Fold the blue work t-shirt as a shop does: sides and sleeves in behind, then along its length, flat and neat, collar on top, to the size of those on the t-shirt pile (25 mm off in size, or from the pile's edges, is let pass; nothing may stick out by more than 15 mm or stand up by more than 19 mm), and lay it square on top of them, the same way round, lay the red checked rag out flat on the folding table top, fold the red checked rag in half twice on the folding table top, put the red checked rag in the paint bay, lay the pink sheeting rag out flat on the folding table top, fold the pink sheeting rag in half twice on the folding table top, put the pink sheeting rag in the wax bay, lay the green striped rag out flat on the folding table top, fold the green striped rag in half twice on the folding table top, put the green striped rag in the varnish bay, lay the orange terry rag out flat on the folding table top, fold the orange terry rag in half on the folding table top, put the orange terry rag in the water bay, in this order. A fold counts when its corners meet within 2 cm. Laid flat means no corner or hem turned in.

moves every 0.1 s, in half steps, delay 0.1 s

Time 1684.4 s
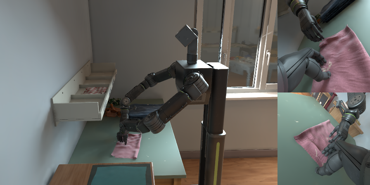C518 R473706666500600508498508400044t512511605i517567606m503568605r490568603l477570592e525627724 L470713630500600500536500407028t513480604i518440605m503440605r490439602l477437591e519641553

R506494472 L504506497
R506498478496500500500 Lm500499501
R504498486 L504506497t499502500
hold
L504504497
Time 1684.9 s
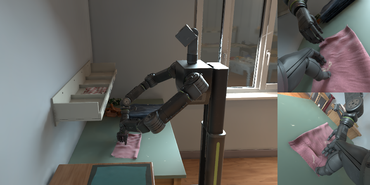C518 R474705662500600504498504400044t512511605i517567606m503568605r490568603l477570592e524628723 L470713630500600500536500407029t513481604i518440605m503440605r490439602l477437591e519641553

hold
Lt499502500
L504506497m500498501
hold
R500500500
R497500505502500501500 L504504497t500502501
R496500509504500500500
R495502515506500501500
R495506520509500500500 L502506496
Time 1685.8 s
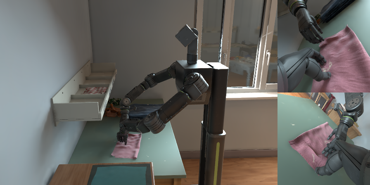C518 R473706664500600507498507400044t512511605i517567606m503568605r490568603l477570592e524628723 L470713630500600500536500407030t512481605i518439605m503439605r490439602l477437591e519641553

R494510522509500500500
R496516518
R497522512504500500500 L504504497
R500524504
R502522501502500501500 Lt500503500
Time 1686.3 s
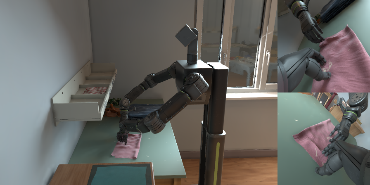C518 R472709667501599510498510401044t512511605i517567606m503568605r490568603l477570592e524629722 L470713630500600500536500407030t513482605i518439605m503439605r490439602l477437591e519641553

R503516499
R503510499
hold
R501502498
L504506497m500498501
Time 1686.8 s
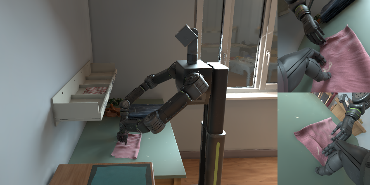C518 R472712667500599511498511401044t512511605i517567606m503568605r490568603l477570592e524630721 L470713630500600500536500407031t512483604i518439605m503439605r490439602l477437591e519641553

hold
Lt500501500
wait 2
R500500500
R502502501
hold
R501502498
R501502498
R501502498 Lt501500501
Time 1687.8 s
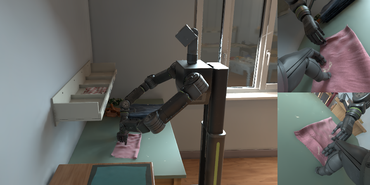C518 R472712667500599511498511401044t512511605i517567606m503568605r490568603l477570592e524631721 L470713630500600500536500407031t512483604i518439605m503439605r490439602l477437591e519641553

R501504498
Ri501500499
L503504499
Lt501501500
Ri500501500 L503506499
Rm500501501
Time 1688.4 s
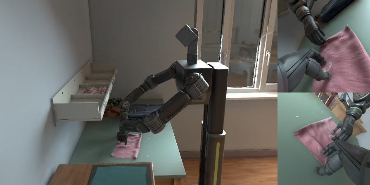C518 R472712667500599510498510401044t512511605i518567605m503567605r490568603l477570592e524631720 L470713630500600500536500407030t513482605i518439605m503439605r490439602l477437591e519641553

L503504499
R502500501
R502502505i500501501 Lm499498500
R504502511
R504502515m500501501 Lt501500499
R503502517
R502502519 L503504499m500499501
R504502520m500499500
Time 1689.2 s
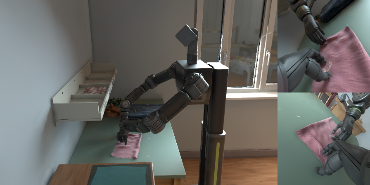C518 R472712669500600510498510401046t512511605i518569606m503569606r490568603l477570592e525631722 L470713630500600500536500407031t513482604i517439605m503439605r490439602l477437591e519641553

R504502520
R505502518m500498500 L502506496t500500501m501500501
R503502517i501499500
R504502515i501498500 Lt499500501
L503506499
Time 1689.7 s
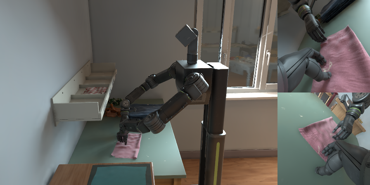C518 R472712673500599510498510401045t512511605i518569606m503568606r490568603l477570592e526630723 L470713630500600500536500407030t513482605i518439605m503439605r490439602l477437591e519641553

Ri500498499 L503506499
Rm500499499
R501502503i500498499 L504504497
Ri499500500
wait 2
Ri500500501 Lt498500500
Rm500501501
hold
Ri500501500 L501506498t499500499
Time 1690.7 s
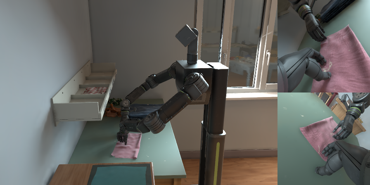C518 R473712673500599510498510401044t512511605i518567606m503567605r490568603l477570592e526630724 L470713630500600500536500407030t512482605i518439605m504439605r490439602l477437591e519641553

hold
hold
R503496499
R503490499 Lt500501500
R503482499 L504504497m499500501
R503474495
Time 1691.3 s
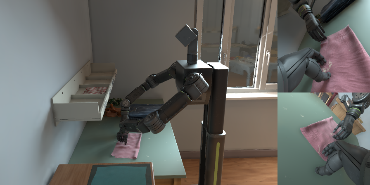C518 R473711674500599511498510401044t512511605i518568605m503568606r490568603l477570592e527629724 L470713630500600500536500407030t512482604i518440605m504440605r490439602l477437591e519641553

R501470487497500501500 Lt500500501m499499501
R501470478494500499500 Li500500501
R502476472491500500500 L502506496
R503482470491500500500 L502506496m500499501
R503488475
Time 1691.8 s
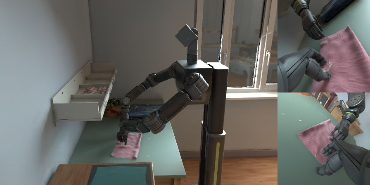C518 R473706670500600507498507400045t512511605i518568605m503568606r490568603l477570592e527628725 L470713630500600500536500407030t512482605i517440606m503440605r490439602l477437591e519641553

R501494483496500500500
R501496489 L502504496t501501500
Li500499500
L502506496
Li500499499
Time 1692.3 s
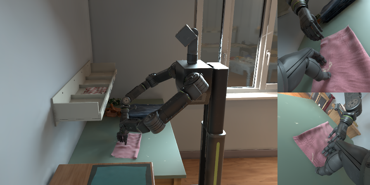C518 R473705667500600505498505400045t512511605i518568605m503568606r490568603l477570592e527628725 L470713630500600500536500407030t512482605i518439605m503440605r490439602l477437591e519641553

L504504497m500498500
hold
hold
L504498497t501502500m500498500r500499500l500499500
R502500496498502499500 L504490497m500498501
R502500496497502501500 L504476497
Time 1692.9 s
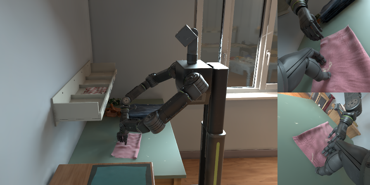C518 R473705667500600504498504400045t512511605i518568605m503568606r490568603l477570592e527629725 L470713630500600500536500407032t513483604i518439605m503437606r489438602l477436591e519641552

R501498494496502500500 L503464499
R500498491496504500500 L514456504500494500500m500501500
R498498490496504500500 L529458509500486500500
R498498490496504500500 L546468515500476500500t499500500m500501499
R497498492497504501500 L558478518500470500500
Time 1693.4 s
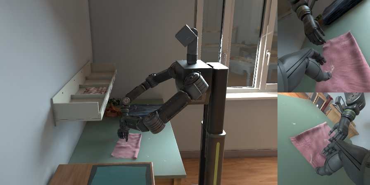C518 R472705666500600501495501400045t512511605i518568605m503568606r490568603l477570592e527629725 L475705632500600500543500410033t513484604i518439605m503438605r489438602l477436591e519640548

R499498493 L565484522500466500500
R498498495 L564486523500464500500
R498500495500502500500 L563488525500464500500
R496500494 L560492528500464500500e533540515
R497500492500504500500 L554496530500464500500e530540525
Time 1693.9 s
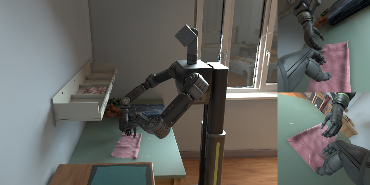C518 R472705665500600501494501400045t512511605i518568605m503568606r490568603l477570592e526630724 L486703636500600499563499422033t512484604i518439605m503438605r490438602l477436591e526648548

R496498489 L549498536500462500500e530540536
R496498489499504502500 L545500545500464500500
R496500489499504502500 L542504553499466502500
R497500488500506500500 L538508560499468502500
R498500486500506500500 L533510562499470502500
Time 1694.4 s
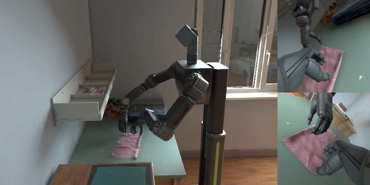C518 R470706663500600500490500400045t512511605i518568605m503568606r490568603l477570592e526630723 L496704647500600499582499442033t512484604i518439605m503438605r490438602l477436591e532656558

R497500488500506500500 L527510557502474501500
R499500488 L519508549502480501500
R500500491 L513506539502486501500
R502500492500502500500 L511506529500490500500
hold
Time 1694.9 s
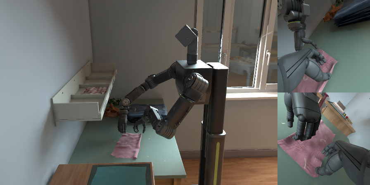C518 R470706661500600500488500401045t512511605i518568605m503568606r490568603l477570592e525631722 L499706656500600500588499453033t512484604i518439605m503438605r490438602l477436591e536660570

R502498496 L504502506
hold
hold
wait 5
R503510495t500502500i500499500m500499500r500499500l500499500 L496512500
R503524493502500501500t501509499i500495499m500497499 L492526503499498502500
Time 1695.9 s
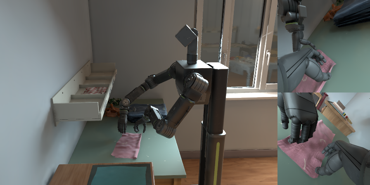C518 R470706661500600500488500401044t512511605i518568605m503568606r490568603l477570592e525631722 L499706657501600500589499454033t512484604i518439605m503438605r490438602l477436591e537660571

R503534493t500503500i500498500m500498500 L493536501
R502534496t500499500 L497536501
R501524498 L501524498
L503512499502500501500
hold
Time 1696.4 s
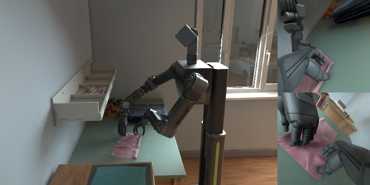C518 R470712660500600501488501401041t512513605i518566605m503566606r490567603l477569592e525634719 L498712657500600499589500454033t512484604i518439605m503438605r490438602l477436591e538661573

hold
hold
R503500499 L501500498
R503502499 L501502498
R503504499 L501506498
R504506497 L503506499
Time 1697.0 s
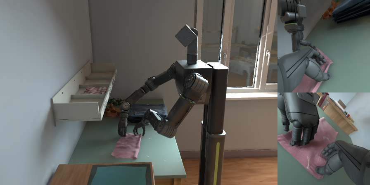C518 R470713660500600501488501401041t512513604i518566605m503566606r490567603l477569592e525634719 L498713657500600500589500454033t512484604i518439605m503438605r490438602l477436591e538661573

R502506496 L503508499
R503508499 L504508497i500499501
Rm500501500
R503506499i500501500 L501506498t501499500m500500501
Rm500502500
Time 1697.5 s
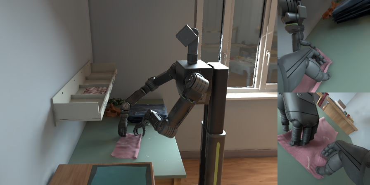C518 R470713660500600500487500401041t512512604i518565605m503566605r490567603l477569592e525635718 L497713657499600500589501454031t513483604i517439605m503439605r490438602l477436591e538661573

hold
Rt501501500
Ri500502500m500502501
Li501498501m501499501
hold
Rt501503500i500498500m500499501r500497500l500498500 Lt500497500i501502500m500502500r500502500l500503500
R501504494t500505500i500495500m500496500r500495500l500496500 L500506500t500495500i500505500m500505500r500505500l500506500
R501504489m500496500r500495500 L495506502i500506500m500505500
R500504487t500505500i500496500m500496500r500494500l500496500 L492504503t500496500m500505500r500505500l500505500
R500504485t500505500i500496500m500496500r500494500l500496500 L492504503t500496500i500506500m500505500r500504500l500505500
R500504482i500496500m500496501r500494500l500496500 L492504503t500496500i500505500m500505500r500504500l500505500
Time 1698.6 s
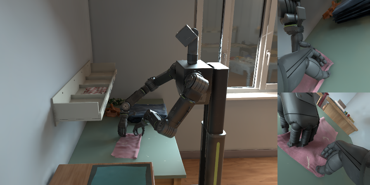C518 R470713659500600501487501401033t512515605i518560605m504560605r490561603l477564592e524635717 L496713658499600500589501454020t513478604i518445605m504445605r490443602l477443591e538661574

R500504482t500505500i500496501m500496501r500494499l500495500 L492504503t499496500i500505500m500505500r500504500l500505500
Rt500505500i500497501m500496501r500494499l500495500 L495504502t499496500i500505500m500505500r500504500l500505500
R502504492t500506499i500496500m500496500r500494500l500495500 Lt500495500i500504500m500505500r500505500l500504500
Rt500506500i500495500m500496500l500495500 L501506498t500495500i500504500m500505500r500505500l500505500
Rt500506500i500495500m500495500r500495500l500494500 Lt500494500i500505500m500505500r500505500l500505500
